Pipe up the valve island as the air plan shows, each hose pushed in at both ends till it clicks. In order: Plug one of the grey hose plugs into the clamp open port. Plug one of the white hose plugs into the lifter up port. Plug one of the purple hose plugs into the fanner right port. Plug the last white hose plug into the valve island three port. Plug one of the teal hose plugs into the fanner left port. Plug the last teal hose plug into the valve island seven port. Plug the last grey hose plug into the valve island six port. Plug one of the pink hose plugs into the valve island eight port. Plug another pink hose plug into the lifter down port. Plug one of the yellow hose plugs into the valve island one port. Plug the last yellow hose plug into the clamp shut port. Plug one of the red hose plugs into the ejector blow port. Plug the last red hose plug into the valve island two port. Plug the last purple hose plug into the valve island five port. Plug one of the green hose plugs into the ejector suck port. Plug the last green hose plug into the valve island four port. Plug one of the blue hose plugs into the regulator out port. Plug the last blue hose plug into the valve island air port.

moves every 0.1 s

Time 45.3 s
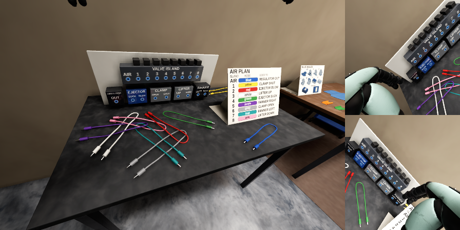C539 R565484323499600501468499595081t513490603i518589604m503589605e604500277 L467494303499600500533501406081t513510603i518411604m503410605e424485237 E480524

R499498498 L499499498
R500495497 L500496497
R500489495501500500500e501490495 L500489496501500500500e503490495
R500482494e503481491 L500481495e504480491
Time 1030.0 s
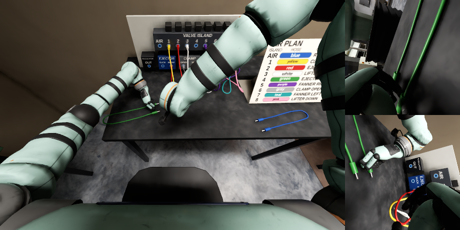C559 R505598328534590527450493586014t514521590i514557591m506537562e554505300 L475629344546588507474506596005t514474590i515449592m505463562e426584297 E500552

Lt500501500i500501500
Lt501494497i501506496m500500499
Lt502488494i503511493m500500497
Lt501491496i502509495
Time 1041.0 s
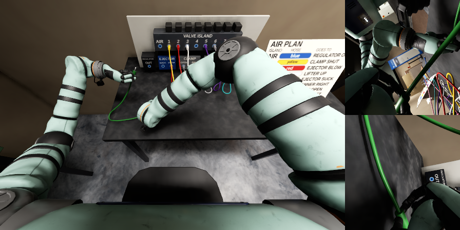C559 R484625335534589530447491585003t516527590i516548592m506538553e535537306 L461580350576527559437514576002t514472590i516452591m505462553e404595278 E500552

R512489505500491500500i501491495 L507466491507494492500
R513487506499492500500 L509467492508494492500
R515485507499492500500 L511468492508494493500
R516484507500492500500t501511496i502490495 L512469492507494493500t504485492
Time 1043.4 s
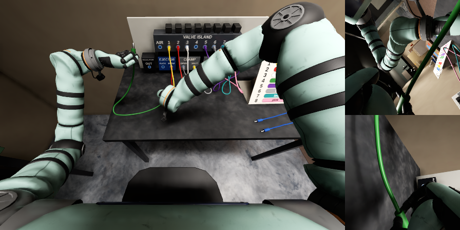C559 R495614343527589536428493569003t516528590i515548592m506538553e554525308 L470555346566499575426513566003t516473590i515452591m505462552e410601275 E500552

R510489504500495500500 L508487499501495500500
R514485507499492499500 L512482499502493499500
R519480510499489498500 L517478500503491499500t500492497m500500501
R522477512499488498500 L520475501503489500500t500490496i502508495
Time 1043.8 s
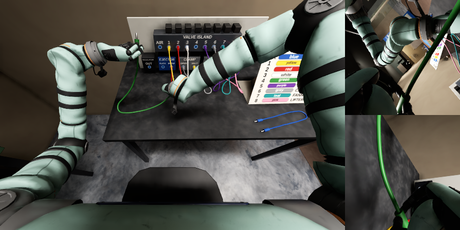C559 R501608347523589539419495559003t516528590i515548592m506538553e563520307 L475547347557496582418511557003t516473590i515452591m505462552e413601278 E500552

R523477513499487498500 L521474501503488499500t500488495i502510494
R523478514498487498500t501515492i503486491 L522476502503488499500t501487494i502511493
R524479515498487498500t501516491i503485490 L523478503503488499500t502486493i502513492
R524480516499487498500 L523479503503487499500t502484492i502514491
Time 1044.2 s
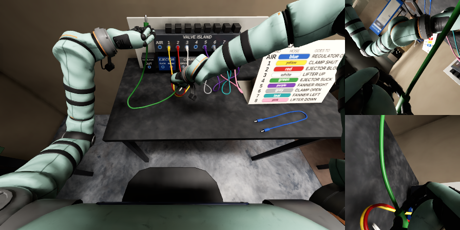C559 R511599354518589541409499541002t516528590i516548592m506538553e573511302 L484537349540492591409510541003t515472590i516452591m505462553e419598284 E500552

R523482517499487498500t502516491i503485490 L524480505502488499500
R523483518499488499500 L526481507500488499500e533493520
R523483518500488499500 L527482509500488500500e538492519
R523484519500488499500 L527484512500489500500e535489516
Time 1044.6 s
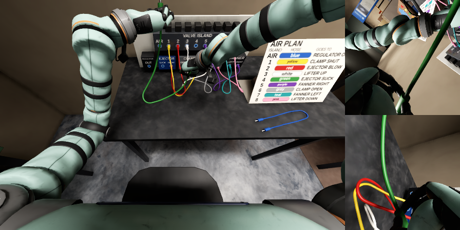C559 R521591363511589544402501522002t516528590i516548591m506538553e572501297 L495529353523491597404511524002t514472590i516452591m505462553e432594292 E500552

R521483519500488499500e491494498 L527485514500489500500e526484515
R519486517500489499500e504504502 L526488514500489501500e517481514
R518490515499491499500e507508504 L524490513500491500500e513481512
R516492513500493499500e506509505 L520492511500493500500e511485510
